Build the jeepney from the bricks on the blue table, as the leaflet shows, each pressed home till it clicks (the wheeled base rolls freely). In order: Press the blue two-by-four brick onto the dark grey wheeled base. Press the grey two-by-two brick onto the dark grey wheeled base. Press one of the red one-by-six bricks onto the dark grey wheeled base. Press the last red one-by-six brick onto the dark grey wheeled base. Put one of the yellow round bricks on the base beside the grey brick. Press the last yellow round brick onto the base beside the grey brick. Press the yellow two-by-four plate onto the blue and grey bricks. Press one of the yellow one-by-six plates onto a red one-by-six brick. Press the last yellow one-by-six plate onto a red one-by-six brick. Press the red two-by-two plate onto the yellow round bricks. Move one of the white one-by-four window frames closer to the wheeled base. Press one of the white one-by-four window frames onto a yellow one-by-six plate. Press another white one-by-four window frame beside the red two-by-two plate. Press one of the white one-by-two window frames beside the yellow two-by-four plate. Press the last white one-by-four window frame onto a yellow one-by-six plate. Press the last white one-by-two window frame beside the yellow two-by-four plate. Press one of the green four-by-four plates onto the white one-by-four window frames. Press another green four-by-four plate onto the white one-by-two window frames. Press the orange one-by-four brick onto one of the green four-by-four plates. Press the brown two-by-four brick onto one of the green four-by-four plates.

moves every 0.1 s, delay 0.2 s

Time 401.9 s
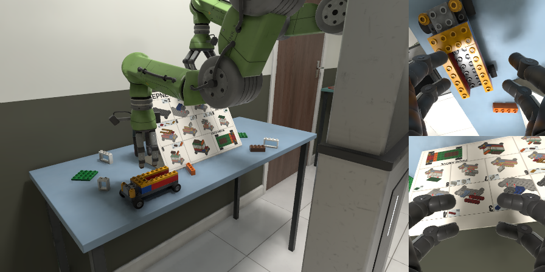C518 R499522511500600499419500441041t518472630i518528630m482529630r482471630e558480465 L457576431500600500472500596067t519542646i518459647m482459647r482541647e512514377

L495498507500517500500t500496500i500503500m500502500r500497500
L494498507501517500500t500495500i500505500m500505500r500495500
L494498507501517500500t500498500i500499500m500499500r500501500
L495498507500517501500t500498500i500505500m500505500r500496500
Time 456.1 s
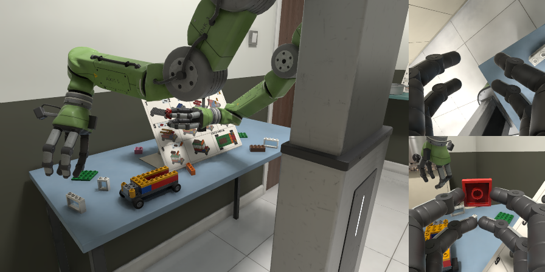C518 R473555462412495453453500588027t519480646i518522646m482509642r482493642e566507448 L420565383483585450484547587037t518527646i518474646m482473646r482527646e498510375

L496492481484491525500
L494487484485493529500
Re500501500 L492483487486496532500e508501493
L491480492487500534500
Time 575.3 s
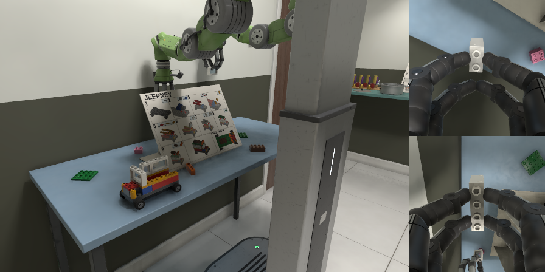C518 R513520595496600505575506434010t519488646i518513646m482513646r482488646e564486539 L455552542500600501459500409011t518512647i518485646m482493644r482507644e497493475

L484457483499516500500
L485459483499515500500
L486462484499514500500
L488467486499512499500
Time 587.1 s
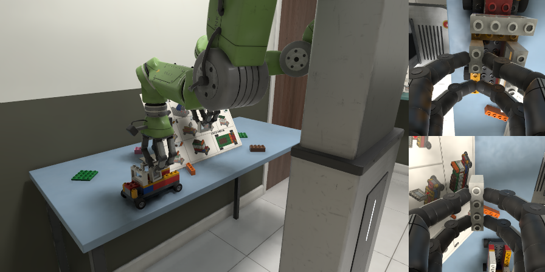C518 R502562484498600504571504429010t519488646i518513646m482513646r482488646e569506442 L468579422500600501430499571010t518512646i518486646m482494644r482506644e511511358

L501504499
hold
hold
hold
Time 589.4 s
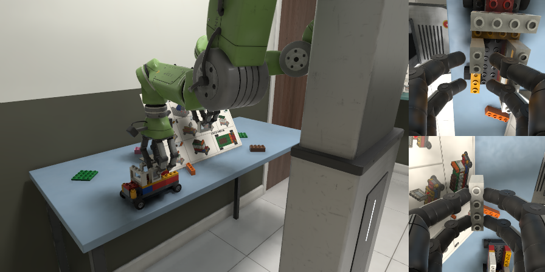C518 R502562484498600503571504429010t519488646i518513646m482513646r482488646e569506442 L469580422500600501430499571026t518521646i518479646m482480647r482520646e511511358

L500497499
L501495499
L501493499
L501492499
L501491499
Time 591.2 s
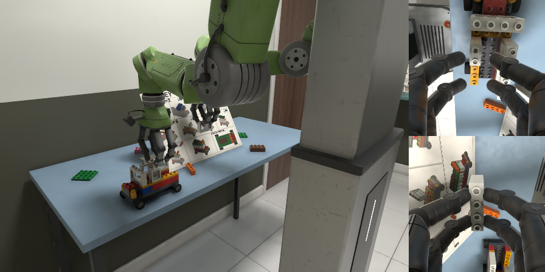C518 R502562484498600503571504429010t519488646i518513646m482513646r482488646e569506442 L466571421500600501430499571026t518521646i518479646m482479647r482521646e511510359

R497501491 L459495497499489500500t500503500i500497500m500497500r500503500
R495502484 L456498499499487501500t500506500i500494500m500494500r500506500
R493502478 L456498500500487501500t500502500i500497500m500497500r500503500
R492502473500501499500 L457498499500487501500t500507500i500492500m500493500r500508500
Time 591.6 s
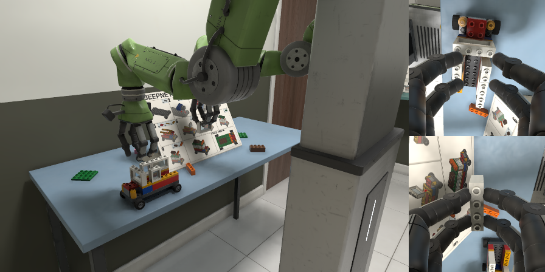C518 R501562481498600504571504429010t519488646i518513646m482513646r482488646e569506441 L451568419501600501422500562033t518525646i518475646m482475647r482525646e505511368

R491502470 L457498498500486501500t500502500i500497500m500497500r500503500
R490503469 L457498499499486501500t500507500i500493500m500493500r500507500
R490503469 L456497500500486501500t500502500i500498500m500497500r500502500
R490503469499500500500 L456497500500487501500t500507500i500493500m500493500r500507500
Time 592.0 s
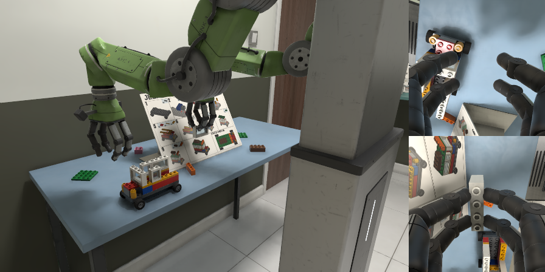C518 R497564470499600504570503429009t519488646i518513646m482513646r482488646e570505440 L432567419500600501411500545045t518531647i518469647m482470647r482531646e493510377

R490503469 L457498500500487501500t500502500i500497500m500498500r500503500
R490503469 L457498500500487501500t500507500i500492500m500493500r500508500
R491503470 L457498500500487501500t500502500i500498500m500497500r500503500
R491504471500500499500 L461498500500488501500t500507500i500493500m500492500r500507500
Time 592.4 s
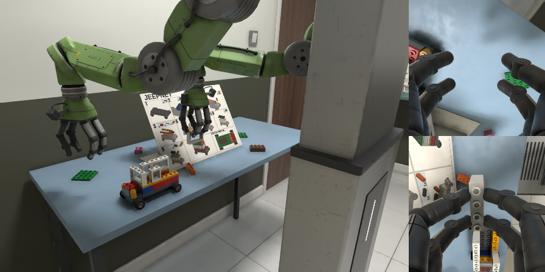C518 R492565457499600504570503429009t519488646i518513646m482513646r482488646e568505440 L413567419501600501404500527055t518536647i518464647m482464647r482536646e478507383

R490505473 L466497500500489502500t500502500i500498500m500497500r500502500
R489506474 L475497500500492502500t500507500i500493500m500493500r500507500
R488506475 L485498500500495501500t500507500i500493500m500493500r500507500
R488507477 L494499500500497501500
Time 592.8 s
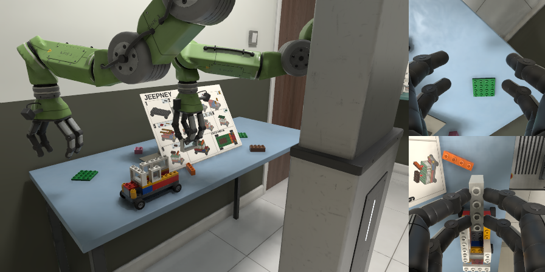C518 R487567445501600505570503429009t519488646i518513646m482513645r482488646e564505439 L396566420500600500401500511066t518541647i518459647m482459647r482541647e466502387

R488508478
R487509479
R487508481
R489508486
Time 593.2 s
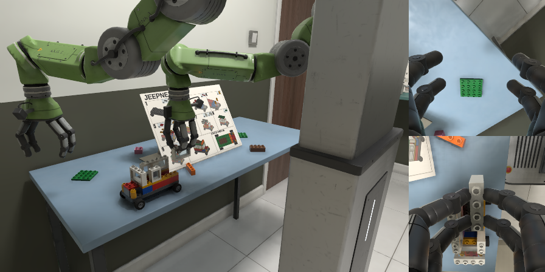C518 R481571435501600504570503429009t519488646i518513646m482513645r482488646e557505437 L393566420499600500400499507079t518548647i518453647m482452647r482547647e464502388

R492507490
R495505493
R498503495
R499503497
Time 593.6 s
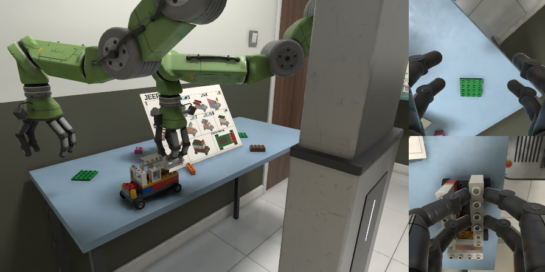C518 R476574430501600504570502429009t519488646i518513646m482513645r482488646e553505436 L393566420499600500400499507079t518548647i518453647m482452647r482548647e464502388

hold
hold
hold
R501500500
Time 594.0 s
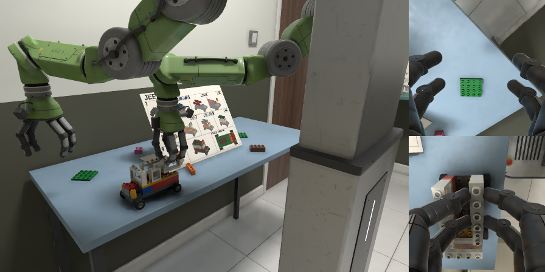C518 R476575429500600504570502429009t519488646i518513646m482513645r482488646e552505436 L393566420499600500400499507079t518548647i518453647m482452647r482548647e464502388

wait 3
R500500499500501500500
R499501499
R499502498
R500502498
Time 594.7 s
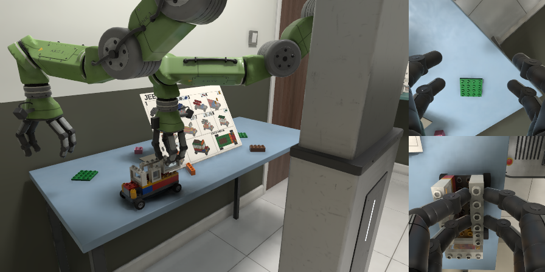C518 R475576428501600504569502428009t519488646i518513646m482513645r482488646e551505436 L393566420499600500400499507079t518548647i518453647m482452647r482548647e464502388

R500502498
R500501499
R500501499
R500501498500501501500
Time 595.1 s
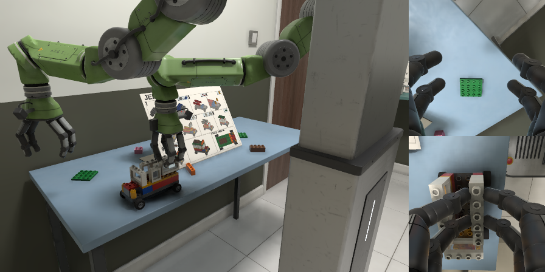C518 R474577428501600504569502428009t519488646i518513646m482513645r482488646e551505435 L393566420499600500400499507079t518548647i518453647m482452647r482548647e464502388

R500501498
R500501499
hold
hold
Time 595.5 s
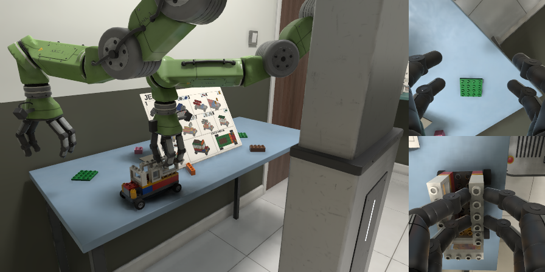C518 R474578427500600504569503427009t519488646i518513646m482513645r482488646e550505435 L393566420499600500400499507079t518548647i518453647m482452647r482548647e464502388

hold
R501500500
hold
hold
R501499499
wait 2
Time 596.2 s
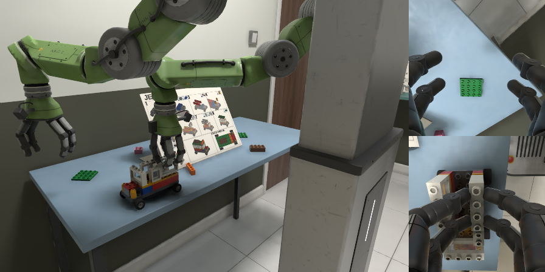C518 R474578427500600504569503427009t519488646i518513646m482513645r482488646e550505435 L393566420499600500400499507079t518548647i518453647m482452647r482548647e464502388

R501500500
R501501500500499500500
hold
R502501500
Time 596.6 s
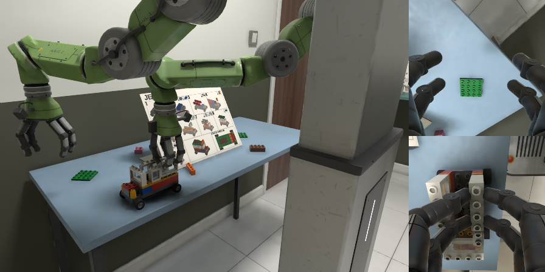C518 R474578427500600504569503428009t519488646i518513646m482513645r482488646e550505435 L393566420499600500400499507079t518548647i518453647m482452647r482548647e464502388

hold
hold
R501501500
hold
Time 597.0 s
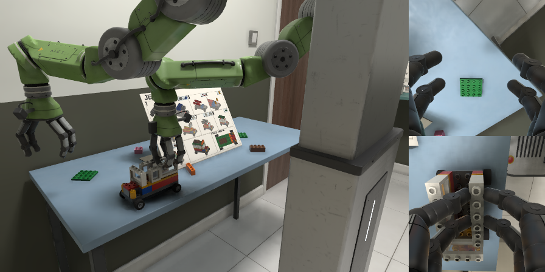C518 R474578427500600504569503428009t519488646i518513646m482513645r482488646e550505435 L393566420499600500400499507079t518548647i518453647m482452647r482548647e464502388

hold
hold
R502501500
R502502500t500517492i500475487m500476488
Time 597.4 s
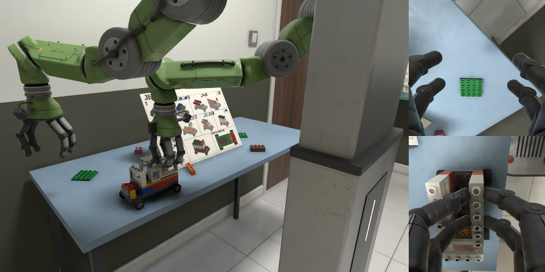C518 R474578427500600504569503428009t519488646i518513646m482513645r482488646e550505435 L394566420499600500400499507079t518548647i518453647m482452647r482548647e464502388

R502503500
R503504500
R503505501
R504506501
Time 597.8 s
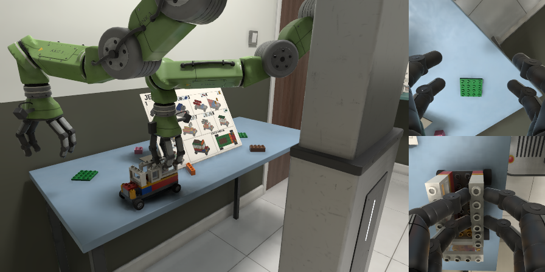C518 R473579427500600504569503428009t519488646i518513646m482513645r482488646e550505435 L394566420499600500400499507079t518548647i518453647m482452647r482548647e464502388

R504507501
R504507501
R503506500
R504506500
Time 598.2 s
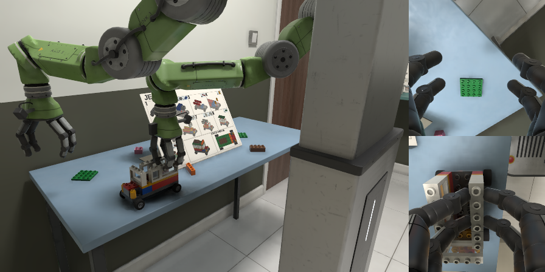C518 R474579427500600504569503428009t519488646i518513646m482513645r482488646e550506435 L394566420499600500400499507079t518548647i518453647m482452647r482548647e464502388

hold
hold
hold
hold
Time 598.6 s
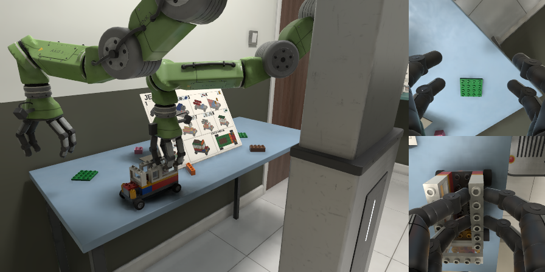C518 R474580427500600504569503428009t519488646i518513646m482513645r482487646e550506435 L394566420499600500400499507079t518548647i518453647m482452647r482548647e464502388

R503505500
R503503500
R502502500
R502502500
R502501500t500514494i500480491m500481492r500518492
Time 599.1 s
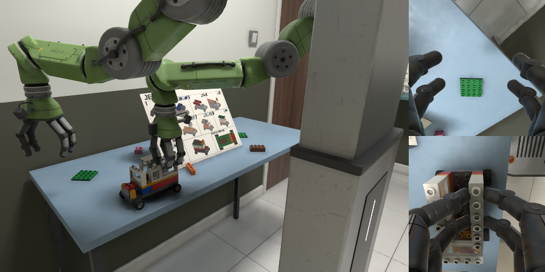C518 R474579427500600504569503428009t519488646i518513646m482513645r482487646e550506435 L393566420499600500400499507079t518548647i518453647m482452647r482548647e464502388

Rt500505498i500493498m500493498r500506498
Rt500499500i500501500m500501500r500499500
Rt500499500i500501500r500499500
Rt500498500i500501500m500502500r500499500
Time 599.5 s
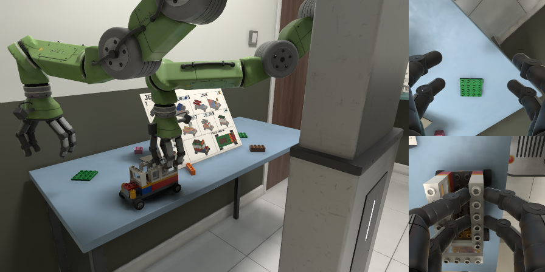C518 R474579427500600504569503428012t519486646i518514646m482514646r482486646e550505435 L393566420499600500400499507079t518548647i518453647m482452647r482548647e464502388

Rt500498500i500502500m500502500r500498500
Rt500495500i500505500m500505500r500495500
Rt500495500i500505500m500505500r500494500
hold
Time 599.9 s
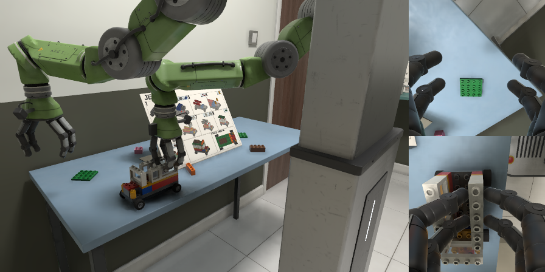C518 R474580427500600504569503428017t519483646i518516646m482516646r482484646e550506435 L393566420499600500400499507079t518548647i518453647m482452647r482548647e464502388

Rm500502501
Ri500501500m500501501r500499500
hold
Ri500501500
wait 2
R501498500
R501497500
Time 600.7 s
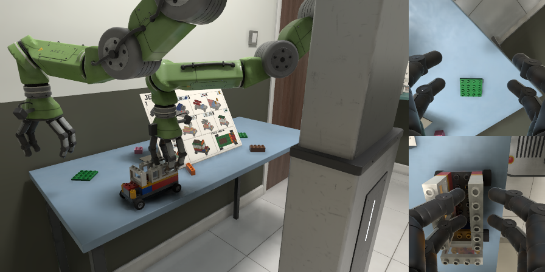C518 R474580427500600504569503428025t519479646i518521646m482521647r482479646e550506435 L393566420499600500400499507079t518548647i518453647m482452647r482548647e464502388

R501495500
R501493500
R502491500
R502491500
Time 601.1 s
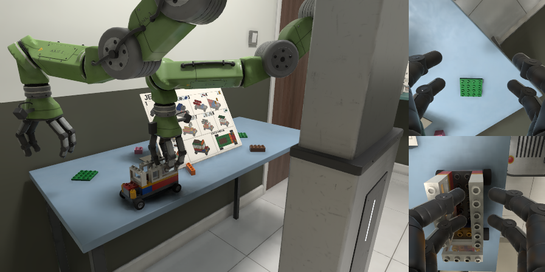C518 R474578427500600504569503428025t519479646i518521646m482521647r482479646e550505435 L393566420499600500400499507079t518548647i518453647m482452647r482548647e464502388

R501491500
R501492500
R501494500
R501496500
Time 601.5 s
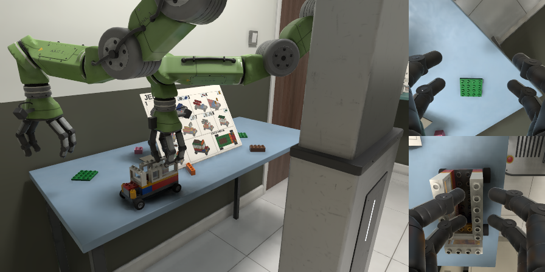C518 R474574427500600504569503428025t519479646i518521646m482521647r482479646e550504435 L393566420499600500400499507079t518548647i518453647m482452647r482548647e464502388

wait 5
R502500500
hold
hold
R502499500
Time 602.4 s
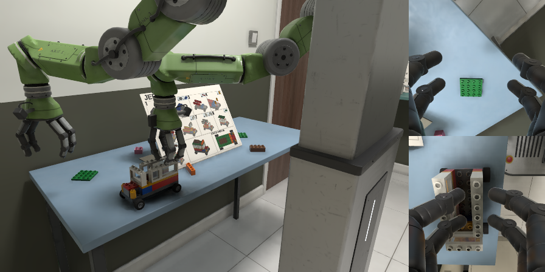C518 R474574427500600504569503428025t519479646i518521646m482521647r482479646e551504435 L393566420499600500400499507079t518548647i518453647m482452647r482548647e464502388

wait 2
R502498502 L502499502
R504495503 L502500504
R507491506 L502501507
R510489510 L503501510
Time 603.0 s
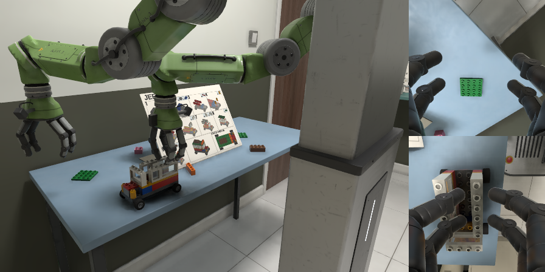C518 R474573427500600504569503428025t519479646i518521646m482521647r482479646e551504435 L394566420499600500400499507079t518548647i518453647m482452647r482548647e464502388

R512489519500501500500 L503501512
R514490528500502500500 L504502513
R513493537499503500500 L504503514
R512497544499504499500 L503502515
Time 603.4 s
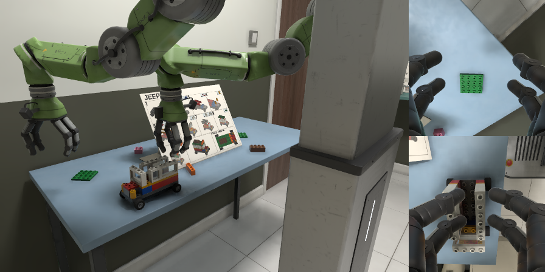C518 R479568435500600503568503427025t519479646i518521646m482521647r482479646e557504437 L394567425499600500400499507079t518548647i518453647m482452647r482548647e464501390

R512499546499504499500 L502502514
R512498546499505500500 L503503514
R516498545499505500500 L503502514500500500500
R520498544499506499500 L503502514
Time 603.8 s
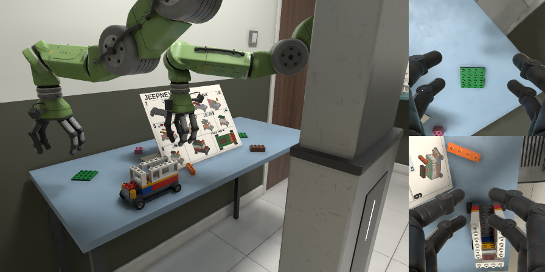C518 R484567454500600501564500423025t519479646i518521646m482521647r482479646e560504441 L395569431499600500400499507079t518548647i518453647m482452647r482548647e462500393

R525499541500507499500 L503502514
R529500539501507500500 L504503514
R533500536501508500500 L504502514
R534500534501508500500 L503502514
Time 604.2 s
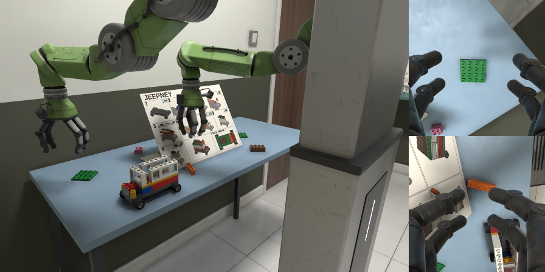C518 R493567472501600499556499417025t519479646i518521646m482521647r482479646e565505442 L396571437500600500400500507079t518548647i518453647m482452647r482548647e461499396

R535500533501508500500 L503503513
R535501533501509499500 L503502514
R534500534501509499500 L503502514
R534501534501509499500 L503502514
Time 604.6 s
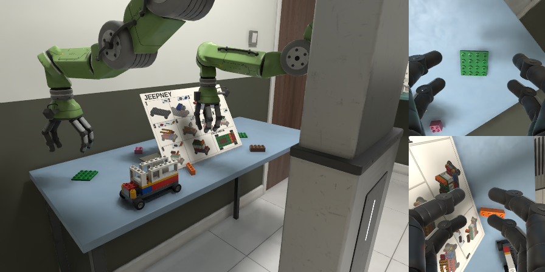C518 R508567486501600499546499411025t519479646i518521646m482521647r482479646e571505441 L397572444499600500400499507079t518548647i518453647m482452647r482548647e460497400

R534501534501508500500 L502502514
R534501533501508500500 L503503513
R534500533501509499500 L502502512
R533501534501509499500t500498500i500502500m500502500r500498500 L503502511
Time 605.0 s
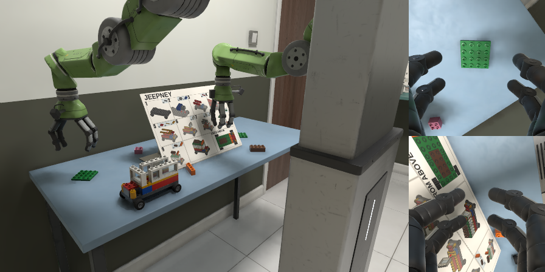C518 R522568500500600499534499406025t519479646i518521646m482521647r482479646e572505441 L398573450499600500400499507079t518548647i518453647m482452647r482548647e458495404

R533501534501508499500 L502501508
R532501534501508500500t500497500i500503500m500503500r500497500 L501500505
R531502534500507500500t500496500i500504500m500504500r500496500 L501500502
R531502535501507499500i500503500r500497500
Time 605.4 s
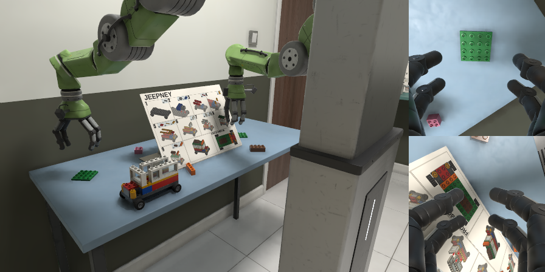C518 R536568515500600499522499403029t519477646i518523646m482522647r482477647e571506445 L398574453499600500400499507079t518548647i518453647m482452647r482548647e457493406

R531501536501507499500t500494500i500506500m500506500r500494500
R531502536501506499500t500497500i500503500m500503500r500497500
R530502537501506499500t500493500i500507500m500508500r500493500
R529502536501506499500t500498500i500503500m500503500r500497500
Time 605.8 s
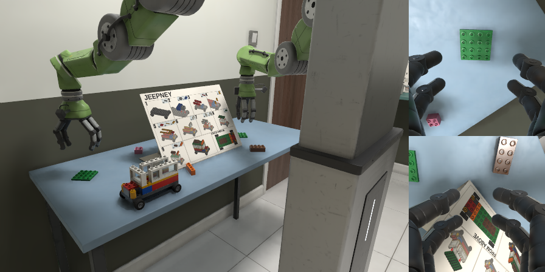C518 R549570530500600499513499401040t519472646i518528646m482528647r482472647e569505455 L398574454499600500400499507079t518548647i518453647m482452647r482548647e457493406

R525501538501506500500t500493500i500507500m500508500r500493500 L501499499
R519502538501506500500t500498500i500503500m500503500r500497500
R507503537501505499500t500493500i500508500m500507500r500493500
R494503535501503499500t500498500i500503500m500502500r500497500
